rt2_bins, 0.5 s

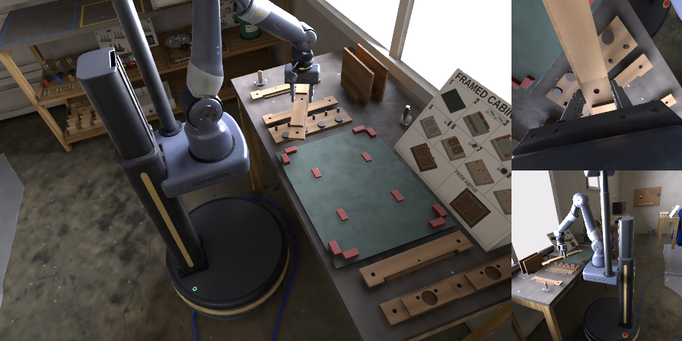R 408 39 129, -1 1 -100, -88 48 1, 49. Base. Camera 12 -859 846, 14 66 -74, 94 -32 -10

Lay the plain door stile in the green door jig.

0 103 63 120 128 127 162 163 128 128 128
